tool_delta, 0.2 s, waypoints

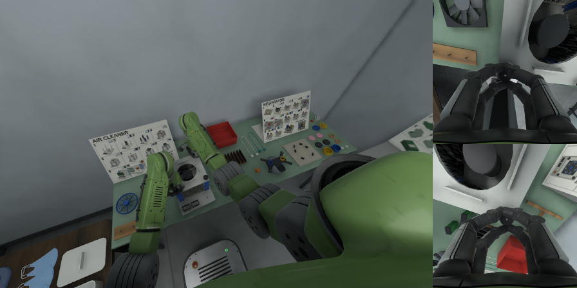R -119 714 489, 0 100 -1, -74 1 68, 0, tips 18 -6 146, 18 1 143, -18 8 148, -18 0 144. L -200 714 278, 0 100 0, 86 0 51, 0, tips 20 1 145, 18 -5 146, -18 -2 144, -18 5 146. Base. Head -21 52. Camera 888, 0 78 62, 100 0 0

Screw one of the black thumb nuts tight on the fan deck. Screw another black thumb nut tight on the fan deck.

R498503500499499549501t500524485i500471480m500462473r500531478 L500500500500500550500t499477485i500534476m500531478r500465476 B500500500 E500500
